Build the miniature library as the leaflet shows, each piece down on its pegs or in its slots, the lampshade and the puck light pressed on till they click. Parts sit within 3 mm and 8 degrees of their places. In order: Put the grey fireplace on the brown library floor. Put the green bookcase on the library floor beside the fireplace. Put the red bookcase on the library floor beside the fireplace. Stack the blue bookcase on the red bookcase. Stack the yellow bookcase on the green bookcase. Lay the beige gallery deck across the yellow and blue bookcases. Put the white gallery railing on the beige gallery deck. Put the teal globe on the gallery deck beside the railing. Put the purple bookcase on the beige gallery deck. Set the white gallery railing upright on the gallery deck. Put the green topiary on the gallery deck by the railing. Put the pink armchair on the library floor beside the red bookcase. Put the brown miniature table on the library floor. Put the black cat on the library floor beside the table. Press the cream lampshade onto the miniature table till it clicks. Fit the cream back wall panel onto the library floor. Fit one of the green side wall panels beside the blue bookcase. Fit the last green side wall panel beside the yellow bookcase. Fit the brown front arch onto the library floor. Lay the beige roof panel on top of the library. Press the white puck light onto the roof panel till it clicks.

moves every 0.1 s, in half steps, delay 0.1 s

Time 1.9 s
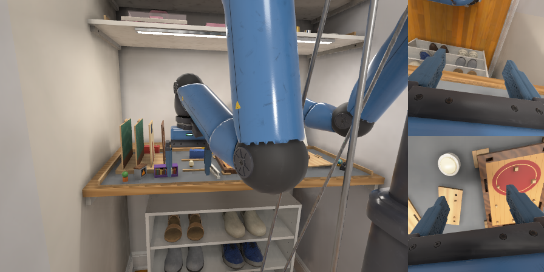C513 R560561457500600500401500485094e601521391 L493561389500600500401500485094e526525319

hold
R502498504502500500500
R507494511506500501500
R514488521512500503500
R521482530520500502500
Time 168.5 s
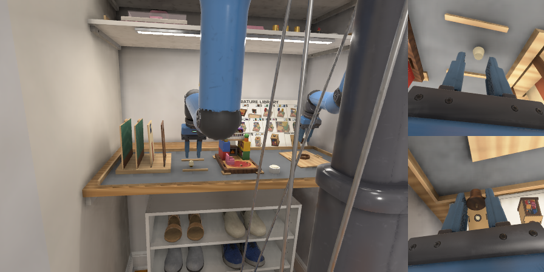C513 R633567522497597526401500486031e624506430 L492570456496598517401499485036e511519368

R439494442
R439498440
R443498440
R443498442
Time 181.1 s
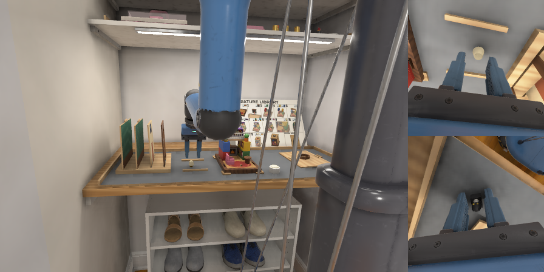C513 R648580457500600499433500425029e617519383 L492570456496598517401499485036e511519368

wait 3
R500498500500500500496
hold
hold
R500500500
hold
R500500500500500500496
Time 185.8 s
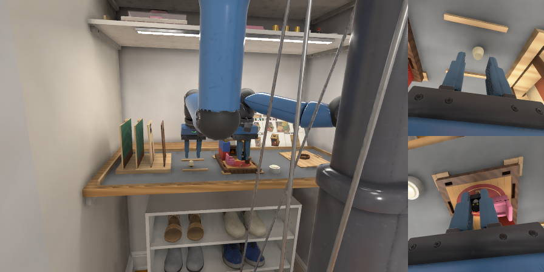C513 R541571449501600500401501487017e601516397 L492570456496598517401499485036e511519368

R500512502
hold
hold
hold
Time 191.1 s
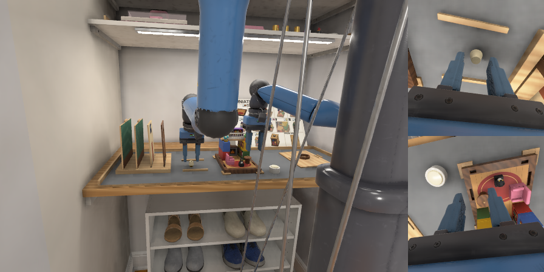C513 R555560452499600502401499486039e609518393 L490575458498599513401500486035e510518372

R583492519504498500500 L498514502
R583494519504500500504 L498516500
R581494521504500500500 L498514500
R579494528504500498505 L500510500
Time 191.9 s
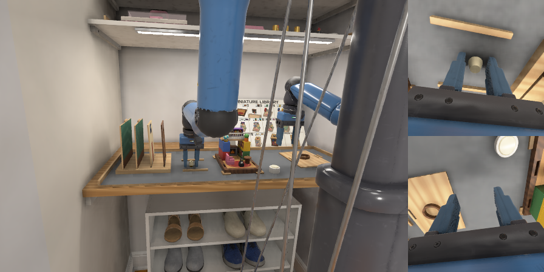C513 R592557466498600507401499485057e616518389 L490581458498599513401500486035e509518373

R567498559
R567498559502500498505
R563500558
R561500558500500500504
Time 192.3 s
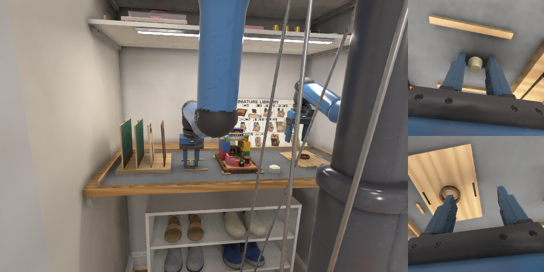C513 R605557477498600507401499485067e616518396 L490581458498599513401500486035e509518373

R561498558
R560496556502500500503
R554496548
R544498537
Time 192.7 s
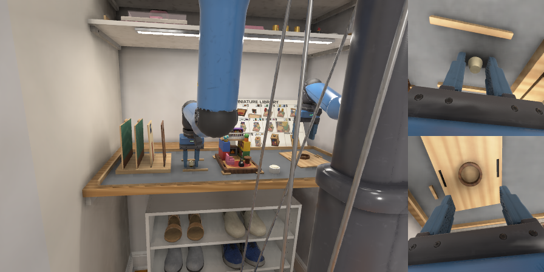C513 R619557490498600507401499485074e618515408 L490581458498599513401500486035e509518373

R531498525
R520498516
hold
R502498502502500498504
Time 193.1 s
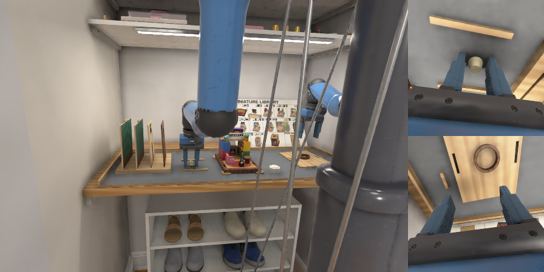C513 R626557496498600508401499485074e620513414 L490581458498599513401500486035e509518373

hold
hold
R500500500
hold
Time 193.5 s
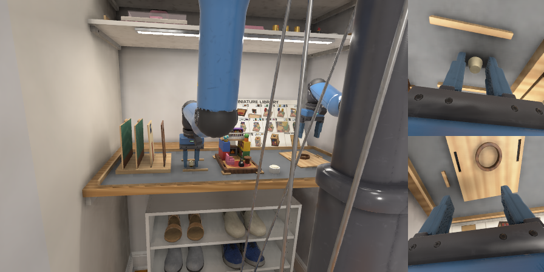C513 R626557497499600508401500485078e620513414 L490581458498599513401500486035e509518373

hold
L500500500500500498494
hold
R500500500500500500503
hold
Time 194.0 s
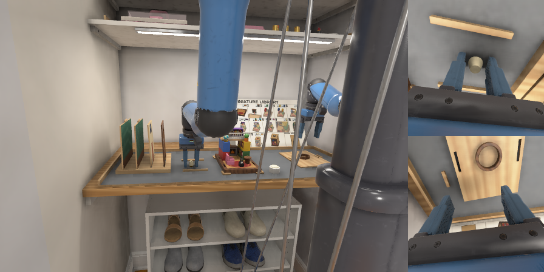C513 R627557497499600508401500485078e620513414 L490581458499599512401501486035e509518373

L500498500500500500494
R500498500500500500496
L500500500500500500494
hold
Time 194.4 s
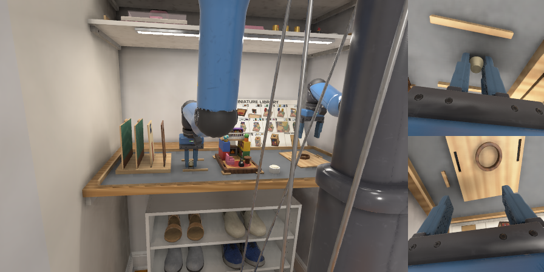C513 R627557497499600508401500485081e620513414 L490581458499599512401501486023e509518373

R500500498500500500496
hold
L500500500500500502494
hold
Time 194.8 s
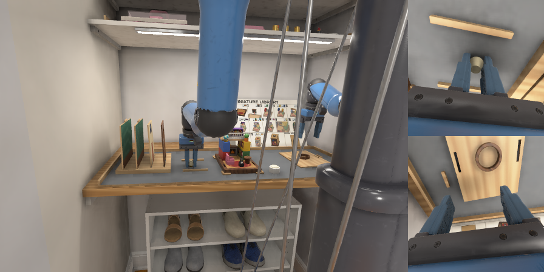C513 R626557497499600508401500485076e620513414 L490581458499599512401500486021e509518373

hold
hold
hold
L500490498
L500480496
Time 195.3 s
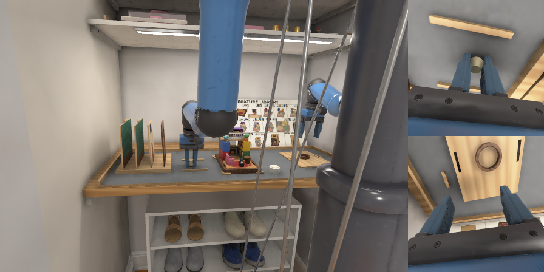C513 R626557497499600508401500485076e620513414 L490581458498599512401500486020e509518373

L499466494
L501454492
L503448492
L507448493
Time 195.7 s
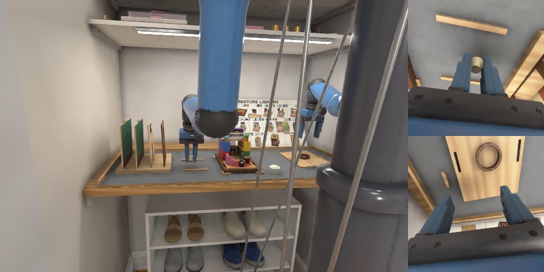C513 R626557497499600508401500485076e620513414 L490574457498599513401500486020e510518372

L521458494
L538470494
L552482494500502498500
L560488495
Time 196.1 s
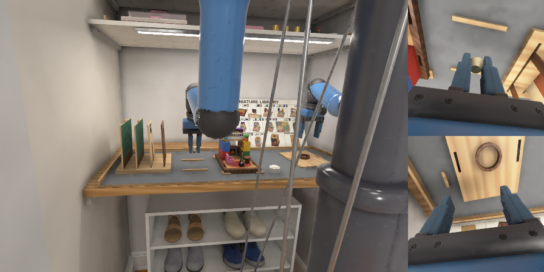C513 R626557497499600508401500485076e620513414 L495564455498599513401500486020e510518370

L562490495
L562490495
L562492495
L562492497
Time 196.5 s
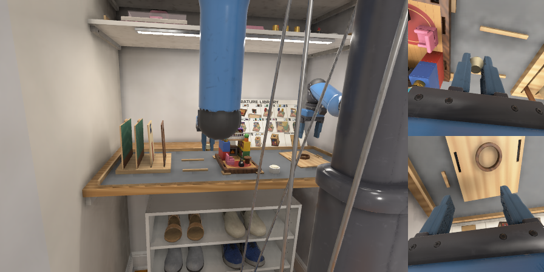C513 R627557497499600508401500485076e620513414 L509562454498599513401500487020e511519368

L562492499
L565492503
L563494507
L564498511
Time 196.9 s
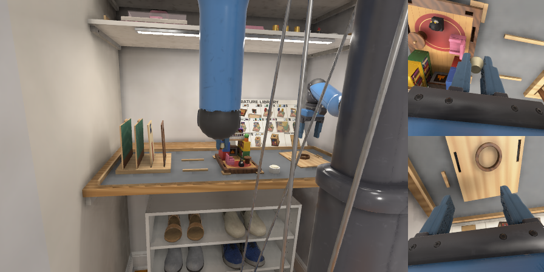C513 R626557497499600508401500485076e620513414 L523560454498599513401500487020e511519370

L564500513
L564502513
L562504513
L560506514
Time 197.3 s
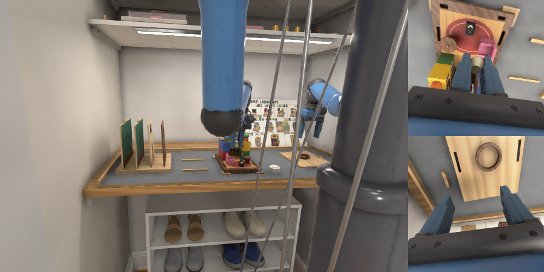C513 R626557497499600508401500485076e620513414 L537560457498599512401500487020e514518375

L545514511
L531522507
L517520504
L506512503
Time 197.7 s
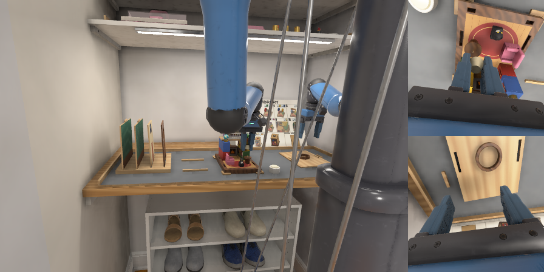C513 R627557497499600508401500485076e620513414 L548564460499599512401500487020e517517380

L502506500500502500500
hold
hold
hold
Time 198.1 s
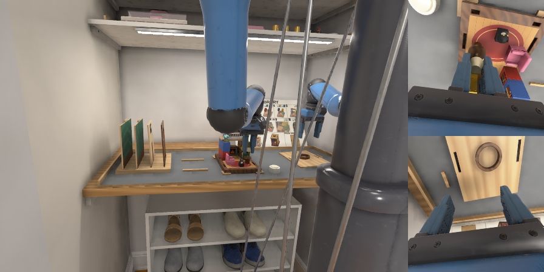C513 R626557497499600508401500485076e620513414 L549566460499599512401500488020e517517380

L500502500
L500504500
L498508500
L498510500
hold
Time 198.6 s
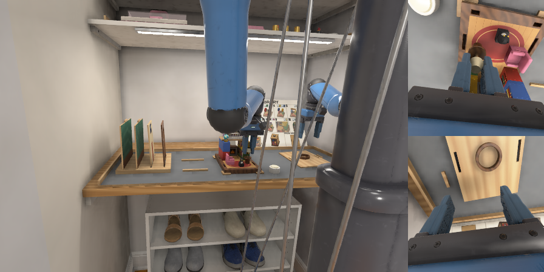C513 R626557497499600508401500485076e620513414 L548567460499599512401500488020e517517380

L500502498
L500502498
hold
hold
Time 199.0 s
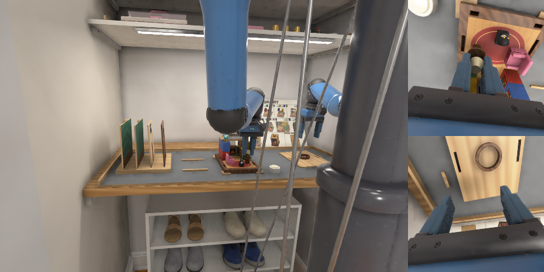C513 R626557497499600508401500485076e620513414 L548568460499599512401500488020e517517380

hold
L500500500
L500502500
L500502500
L500502500
L500504500
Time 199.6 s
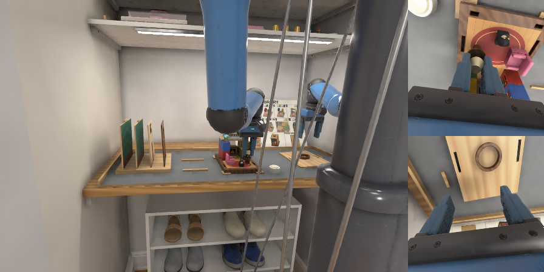C513 R626557497499600508401500485076e620513414 L548568460499599512401500488020e517517380

L500504500
hold
L500502500
L500504500
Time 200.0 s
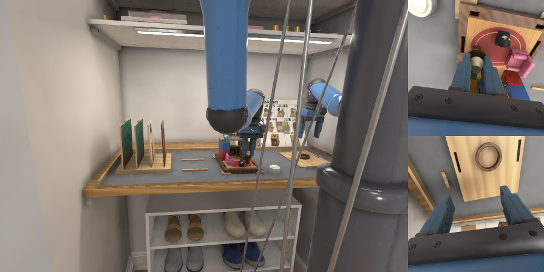C513 R626557497499600508401500485076e620513414 L548569460499599512401500488020e517517380

hold
L500502500
L500502500
L500504498
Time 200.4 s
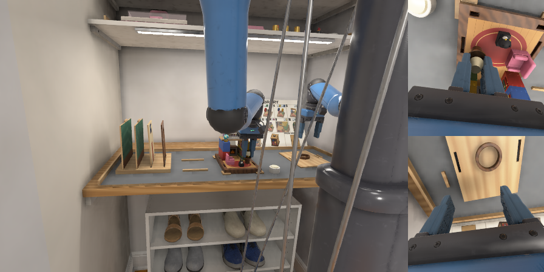C513 R626557497499600508401500485076e620513414 L548570460499599512401500488020e517517380

hold
L498502498
L498502498
hold
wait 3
